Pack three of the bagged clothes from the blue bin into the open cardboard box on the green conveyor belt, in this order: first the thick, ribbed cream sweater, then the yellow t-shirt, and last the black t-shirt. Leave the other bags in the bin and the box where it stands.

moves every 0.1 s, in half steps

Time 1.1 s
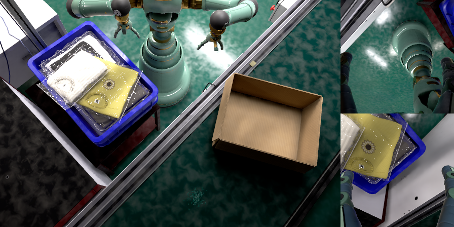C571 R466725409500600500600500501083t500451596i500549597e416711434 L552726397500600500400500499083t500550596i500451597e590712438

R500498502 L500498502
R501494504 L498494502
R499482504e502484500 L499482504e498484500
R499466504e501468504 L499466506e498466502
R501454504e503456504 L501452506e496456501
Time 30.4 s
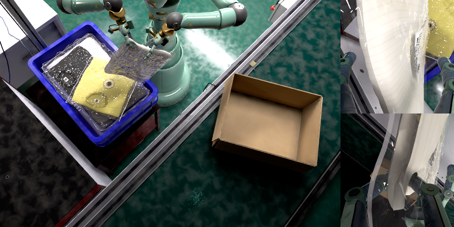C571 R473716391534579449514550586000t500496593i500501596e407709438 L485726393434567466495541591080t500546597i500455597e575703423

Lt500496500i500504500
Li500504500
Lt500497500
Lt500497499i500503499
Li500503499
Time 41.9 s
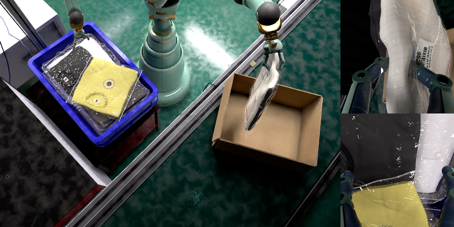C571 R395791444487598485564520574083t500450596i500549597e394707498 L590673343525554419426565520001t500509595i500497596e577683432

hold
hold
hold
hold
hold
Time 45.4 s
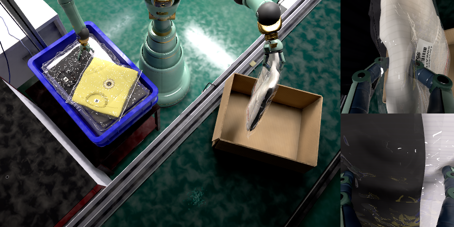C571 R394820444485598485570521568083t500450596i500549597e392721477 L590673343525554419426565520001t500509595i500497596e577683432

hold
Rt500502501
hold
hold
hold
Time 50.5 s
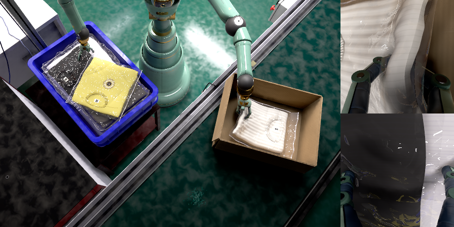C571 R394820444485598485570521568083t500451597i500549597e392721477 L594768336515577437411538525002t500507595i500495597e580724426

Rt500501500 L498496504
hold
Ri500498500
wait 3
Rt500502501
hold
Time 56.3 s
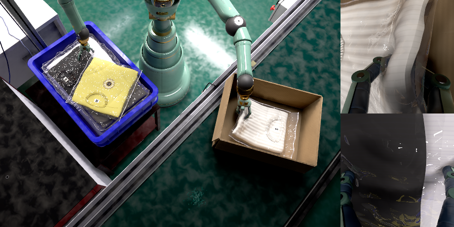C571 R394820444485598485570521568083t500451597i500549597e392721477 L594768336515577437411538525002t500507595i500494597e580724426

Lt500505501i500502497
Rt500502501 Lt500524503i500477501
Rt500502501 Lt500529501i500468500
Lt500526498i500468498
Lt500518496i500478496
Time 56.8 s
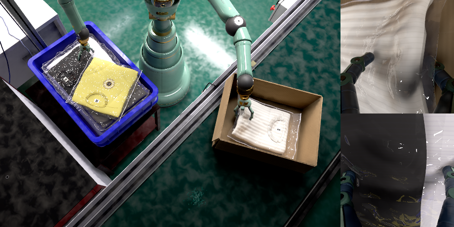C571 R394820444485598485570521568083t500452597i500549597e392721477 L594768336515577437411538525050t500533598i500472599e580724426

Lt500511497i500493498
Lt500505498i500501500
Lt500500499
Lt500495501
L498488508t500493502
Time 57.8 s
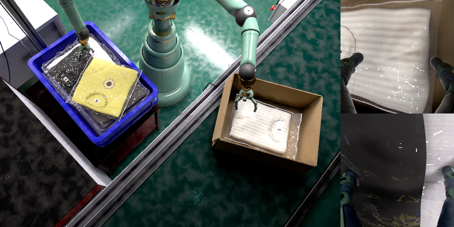C571 R394820444485598485570521568083t500452597i500549597e392721477 L593754343514577437411537526066t500539596i500462597e591716433

Ri500497500 L499410530502506502500
L499408526500508502500
L501410524500508502500
Rt500501501i500498501 L505410522502506504500e503462512
L505416522502506504500
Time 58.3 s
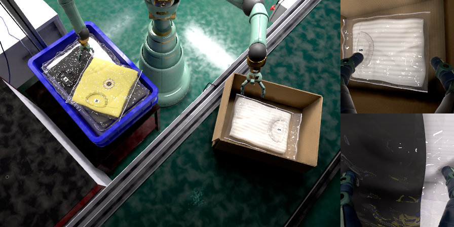C571 R394820444485598485570521568083t500452597i500548596e392721477 L593730349508578437412535531066t500539596i500462597e595707439

Ri500499501 L503424522500506502500
Rt500502500 L499446518500506500500
Rt500501500i500498502 L500476510
hold
L500498502
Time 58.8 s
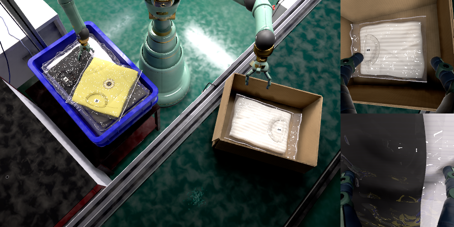C571 R394820444485598485570521568083t500451597i500550597e392721477 L593719353505578438413534535066t500539596i500462597e596703440

Rt500501500
Rt500501500
Rt500501500
Rt500501500
L498500504t500502500i500497500
L475502517502508502500t500511500i500489500
Rt500502501 L446504534504520502500
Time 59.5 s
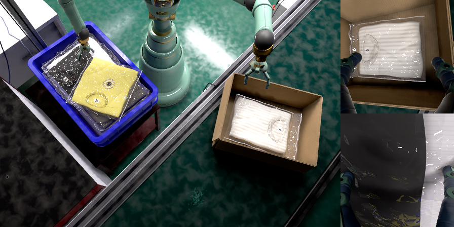C571 R394820444485598485570521568083t500450596i500550597e392721477 L591719354504578438413533537074t500543597i500458597e597703441

Ri500497500 L424506547504528502500
L413508552504530502500
Rt500503501 L409508554504532502500
L407508552504532502500e506500508
Rt500503502 L406510550504532502500e502496504
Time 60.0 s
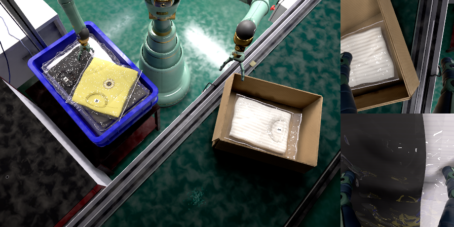C571 R394820444485598485570521568083t500452596i500549596e392721477 L567721367485580442427530561083t500550596i500451597e601705446

L408514550504532502500
L410518550504532502500
Ri500498502 L408520548504530502500
L408522544504530502500
Rt500502500 L408524542506528502500
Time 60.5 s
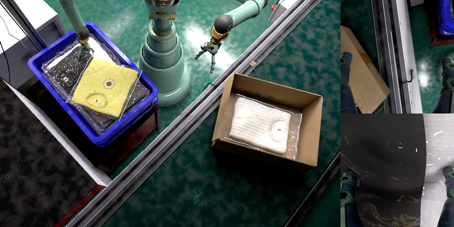C571 R394820444485598485570521568083t500452597i500550597e392721477 L542727380468582452447527581083t500550596i500451597e599706444

Rt500501500 L412528542504528500500e477496471
Ri500497501 L414532542504528500500
Rt500501500 L414536540504526500500
Rt500501500 L412540538504524500500
Rt500501500i500497501 L412540534504524500500
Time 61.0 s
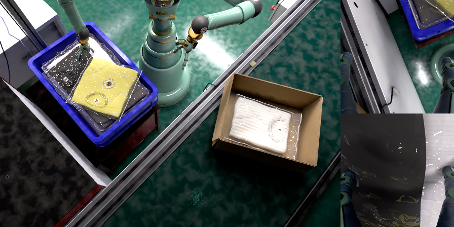C571 R394820444485598485570521568083t500451597i500549597e392721477 L517736390458584465469523592083t500550596i500451597e591707434

Rt500501500 L414542534504524500500
Rt500500501 L414546532502524500500
L414548532502524500500
Rt500502501 L414548532504522500500e434520459
Rt500502500 L414550534504522500500e430520463
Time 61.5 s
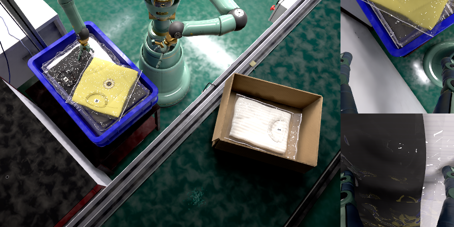C571 R394820444485598485570521568083t500450597i500549597e392721477 L493749399452585478491520598083t500550596i500451597e576712422

L414552534502522500500e425526466
L414554534502522500500
Rt500501500 L418554532504522498500
L423554528504522498500
L423556526502520498500
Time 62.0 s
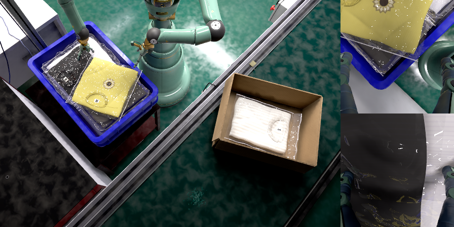C571 R394820444485598485570521568083t500450596i500549597e392721477 L472763407450586490510517598083t500550596i500451597e554721415

L421560526502518498500
Rt500501501 L423562524502518498500e416534504
Rt500502501 L429564523504518498500
L439562519502516498500
Rt500503501 L447556516502512498500
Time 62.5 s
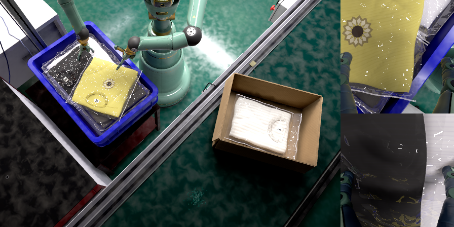C571 R394820444485598485570521568083t500450596i500549597e392721477 L449782413451587502528513595083t500550596i500451597e532731417

L455548514502510498500
Ri500498501 L463538512502508498500
L480524509500506500500
L494508504
Rt500503501i500497501
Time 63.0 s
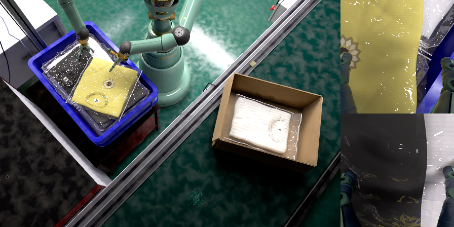C571 R394820444485598485570521568083t500451596i500550597e392721477 L441791416452588507535512593083t500550596i500451597e522737421

hold
hold
hold
L504498502
Rt500503502i500497501 L506500500
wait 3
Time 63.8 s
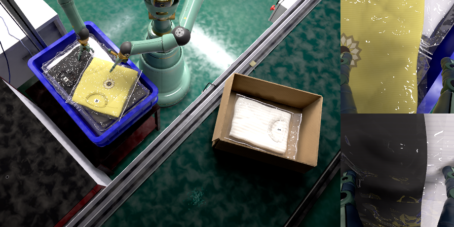C571 R394820444485598485570521568083t500452597i500549597e392721477 L441791415452588506534512593083t500550596i500451597e523737421

Rt500502500
Rt500501500
hold
Rt500501500
Rt500500499
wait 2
Rt500501501
Rt500502501
Rt500503502
hold
Rt500503502
Rt500503501 L502500504
Ri500497502 L498520506
L494546508
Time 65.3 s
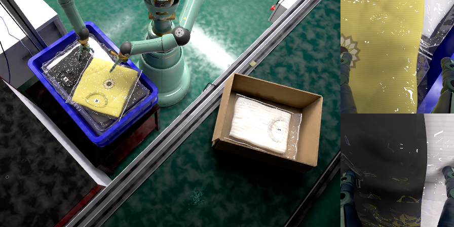C571 R394820444485598485570521568083t500452597i500549597e392721477 L441793416452588507534512593083t500550596i500451597e522738422

Rt500501500 L494566510
L493576512
Ri500497501 L496572510e472534533
L498562506
L498548504
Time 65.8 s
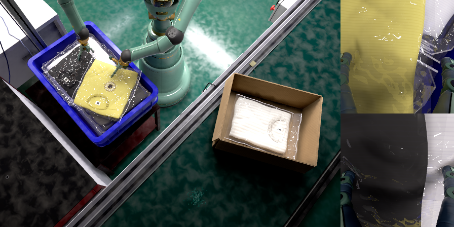C571 R394820444485598485570521568083t500451597i500549597e392721477 L439811418452588507535512593083t500550596i500450597e516748430

L500536504
L500520502
Rt500502501 L502508502i500502501
Li500503501
hold
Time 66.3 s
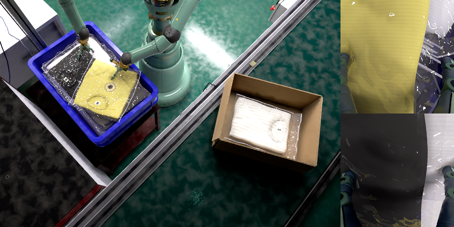C571 R394820444485598485570521568083t500451597i500549597e392721477 L438817418452588506535512593083t500550596i500448596e513751434

Li500504501
Li500504502
Ri500497501 Lt500495500i500508501
Li500507501
Lt500495500
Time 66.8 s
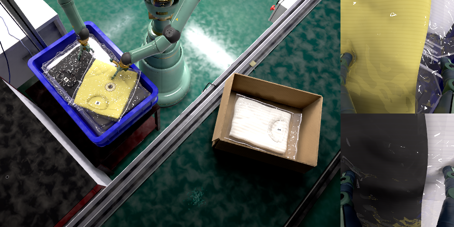C571 R394820444485598485570521568083t500452597i500550597e392721477 L438817418452588506535512593083t500547597i500451596e513751434

Lt500496500i500507501
Ri500496501 Li500508501
Lt500497500i500508502
Li500509502
Lt500498499i500508501
Rt500501500 Lt500498500i500508501
Lt500503500
Ri500497501 Li500508501
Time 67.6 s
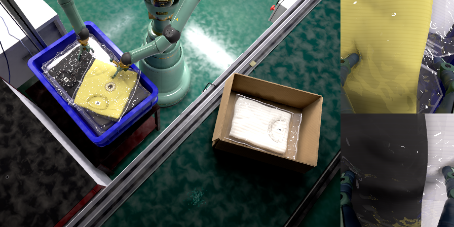C571 R394820444485598485570521568083t500451596i500549596e392721477 L438817418452588506534512593073t500542597i500458596e513751434

hold
Rt500502501 Li500508501
Li500508501
Li500508501
Rt500502501 Li500508501
Li500508501
Li500508501
Rt500502501i500498502
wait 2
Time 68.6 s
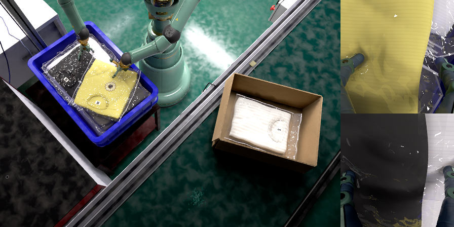C571 R394820444485598485570521568083t500452597i500550597e392721477 L438817418452588506535512593070t500543596i500463596e513751434

hold
Rt500501500i500496501 Lt500494501i500509501
Lt500488501i500518500
Lt500482501i500526498
Rt500501500 Lt500485500i500526497
Lt500488499i500523496
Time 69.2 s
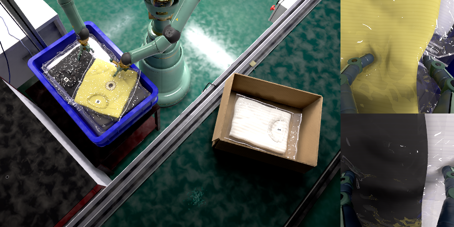C571 R394820444485598485570521568083t500451597i500549597e392721477 L438817418452588506535512593043t500528598i500474596e513751434

Lt500490498i500521495
Lt500490497i500520494
Rt500502501 Lt500485496i500520494
Lt500487496
Lt500489497i500517495
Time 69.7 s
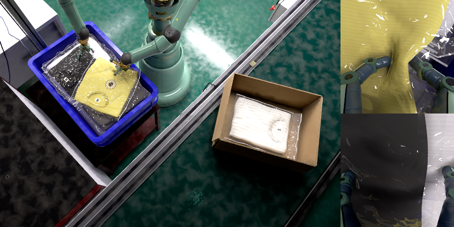C571 R394820444485598485570521568083t500451597i500549597e392721477 L438817418452588506534512593015t500515595i500490594e513751434

Rt500503501i500498501 Lt500491497i500517494
Lt500491497i500517493
Li500517492
Rt500502501i500497501 Lt500491497i500517492
hold
Rt500502501
hold
hold
Ri500497501
hold
hold
hold
Rt500501500
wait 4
Rt500502501
hold
hold
hold
Rt500502501
hold
hold
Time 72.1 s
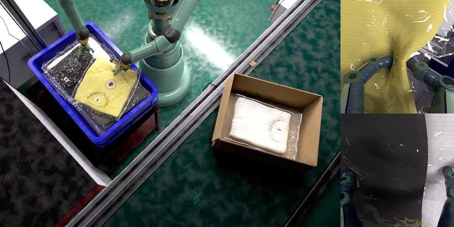C571 R394820444485598485570521568083t500452597i500549597e392721477 L438817418452588506534512593010t500512594i500491595e513751434

hold
Ri500497502
Rt500501500
L504492502500500500500
L504478502498500502500
L506464500496500504500i500517492
Ri500497501 L508454500496500504500
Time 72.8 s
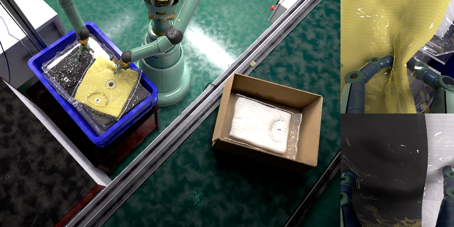C571 R394820444485598485570521568083t500451597i500550597e392721477 L439811417451587504534515593009t500512594i500492595e516749430

L508450500494500504500t500491497i500517491
L508450500494500504500i500517491
L508454500496500504500e517470477
Rt500502501 L506458502496500504500t500491497i500518491
L506470502
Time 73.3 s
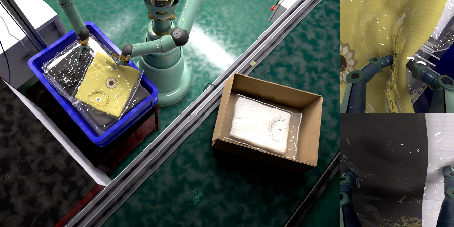C571 R394820444485598485570521568083t500452597i500549597e392721477 L440800417448586500533520592008t500511594i500492596e522742424

Ri500497500 L504486502t500491497
Lt500490497i500519490
Lt500490496
Ri500497501 Lt500489496
Li500516491
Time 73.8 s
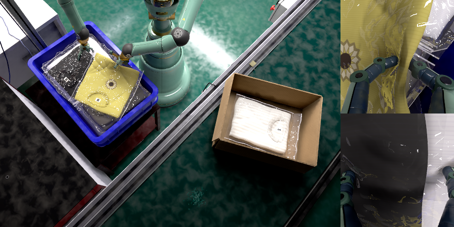C571 R394820444485598485570521568083t500452597i500549596e392721477 L440799417448586500534520592004t500511595i500496595e522741423

hold
Lt500488495
Ri500497502
hold
Li500517490
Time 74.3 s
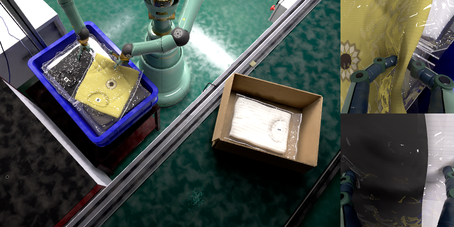C571 R394820444485598485570521568083t500452597i500550597e392721477 L440799417448586500534520592004t500510595i500496595e522741423

Rt500501500
hold
L502496502498500500500
L500478496
Ri500496501 L499450486496500502500
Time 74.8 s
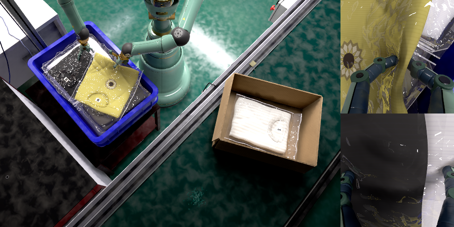C571 R394820444485598485570521568083t500451596i500549597e392721477 L440796416448585499534521592003t500510595i500496596e522740423

Rt500502501 L495424478494500504500
L491408474494502504500
L493400472494500504500t500488495e503444484
Rt500502501 L501398470494498504500e507444484
Ri500498501 L507398470494498504500e513444485
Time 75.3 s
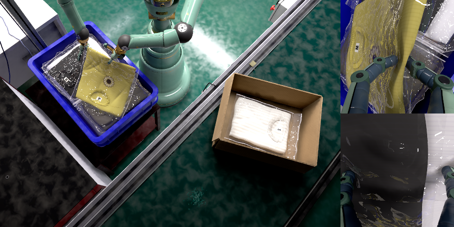C571 R394820444485598485570521568083t500452597i500549597e392721477 L439771407445583494532528590004t500510595i500496596e524727418

Rt500502501 L511398470494498504500i500518489
L513396473494496504500
L517396475494496504500
Ri500497502 L523398475494494504500
L531402473494492504500e528446497
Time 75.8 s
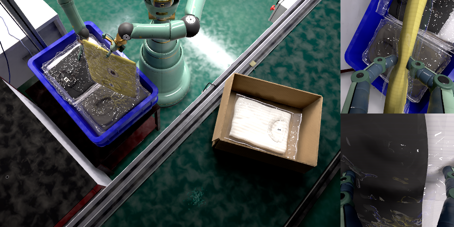C571 R394820444485598485570521568083t500452597i500550597e392721477 L443743399443581487527534590003t500510595i500496596e530713415

Rt500501500 L539406474496490504500i500518489
L543408474496486504500
L551412476494484504500i500519488
L557418477494482504500
L565422475496478504500
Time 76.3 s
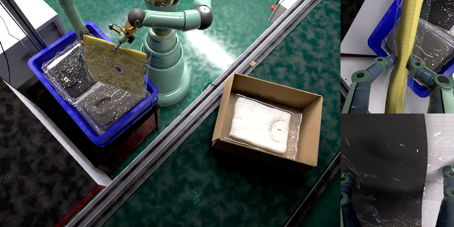C571 R394820444485598485570521568083t500451597i500550597e392720476 L456720391443578475513539591003t500510595i500496596e540701415

Ri500496501 L569426475496476502500e549456512
L575430477494476502500
Ri500497500 L579432478494474502500
Rt500502501 L583438478496472502500
L585442478496470502500
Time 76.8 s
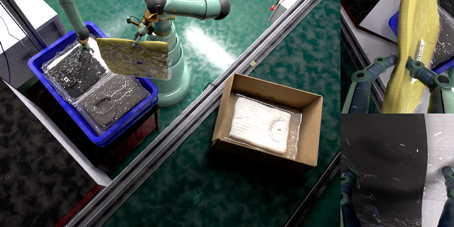C571 R394820444485598485570521568083t500451597i500549596e392721477 L477702384450576458489543590003t500510595i500496596e555691419

L587442480494470502500
L589440480494472502500
L589442478494470502500
L587446476494468502500e539478526
L589450472496468502500e533478526
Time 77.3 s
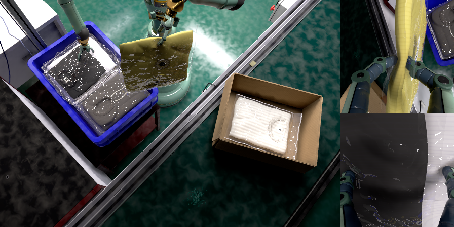C571 R394820444485598485570521568083t500451597i500549596e392721477 L501687377464572441464547581003t500510595i500496596e567685426

Ri500498502 L592456468496466500500
L590460466494464498500
L588466464494464498500
L586470464494464498500
L586474464494462498500
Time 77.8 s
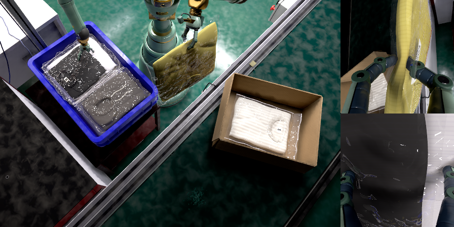C571 R394820444485598485570521568083t500451597i500550597e392721477 L525678366486570430440551562003t500510595i500496596e573681430

Rt500501500 L586476464494462498500
Ri500496501 L584478462494462496500e496488506
L582478462494462496500e490486504
L578476464496464498500
Rt500502501 L570480467496468498500
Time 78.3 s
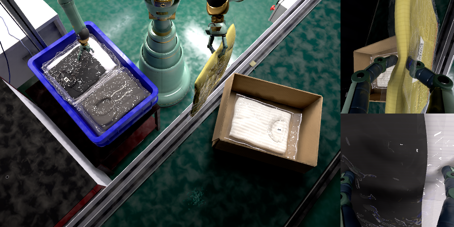C571 R394820444485598485570521568083t500451596i500549597e392721477 L546673356511567427425554538003t500510595i500496596e571678431

L559484473496472498500
L547486482496478498500
Rt500502501 L537490488498484498500
Ri500498501 L524492493498490498500
hold
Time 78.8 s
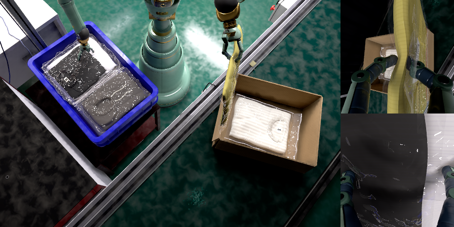C571 R394820444485598485570521568083t500451597i500549597e392721477 L558670350526565429421556522003t500510595i500496596e567677430

hold
Ri500497501
hold
L502500504
hold
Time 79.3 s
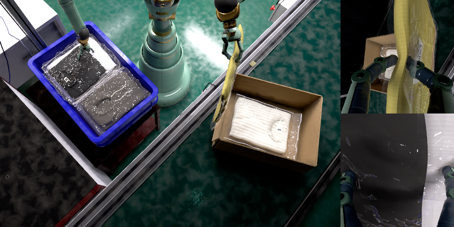C571 R394820444485598485570521568083t500451597i500549597e392721477 L558670350526565429421557522003t500510595i500496596e567677430

hold
Rt500501500
hold
hold
hold
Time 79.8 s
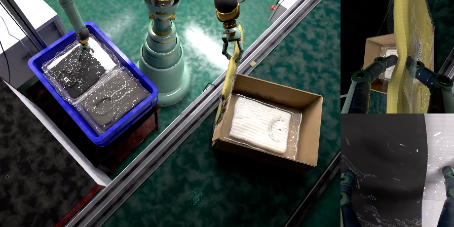C571 R394820444485598485570521568083t500451596i500549597e392721477 L558670350526565429421557522003t500510595i500496596e567677430

hold
Rt500502501
hold
hold
Rt500502501
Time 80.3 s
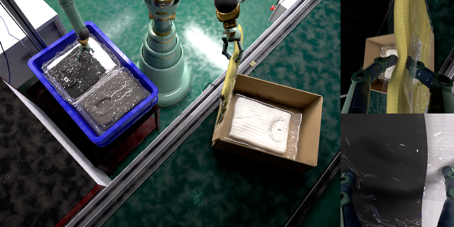C571 R394820444485598485570521568083t500451597i500549597e392721477 L558670350526565429421557522003t500510595i500496596e567677430

Ri500498501
hold
hold
hold
hold
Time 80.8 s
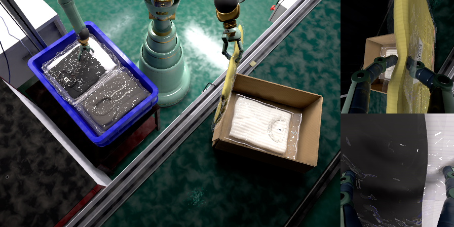C571 R394820444485598485570521568083t500451597i500550597e392721477 L558670350526565429421557522003t500510595i500496596e567677430

hold
Ri500497501
Rt500501500
hold
hold
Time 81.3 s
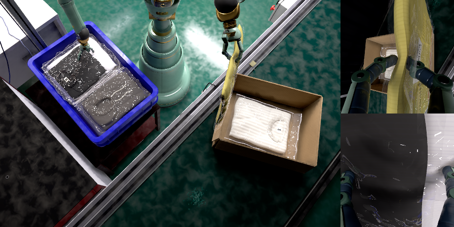C571 R394820444485598485570521568083t500451596i500549597e392721477 L558670350526565429421557522003t500510595i500496596e567677430

hold
hold
hold
Rt500502501
hold
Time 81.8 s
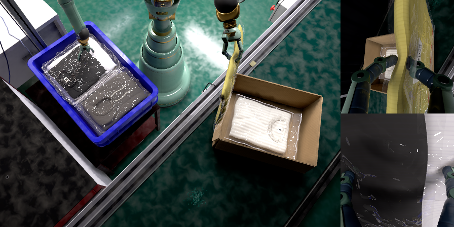C571 R394820444485598485570521568083t500451597i500549597e392721477 L558670350526565429421557522003t500510595i500496596e567677430

hold
Rt500502501
Ri500497502
hold
hold
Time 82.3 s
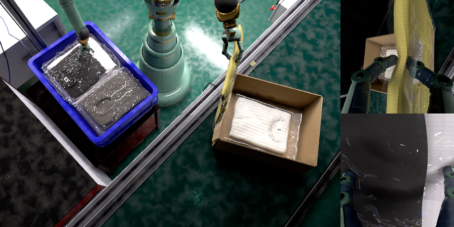C571 R394820444485598485570521568083t500451597i500550597e392721477 L558670350526565429421557522003t500510595i500496596e567677430

hold
hold
Rt500501500i500497501
hold
hold
Ri500497500
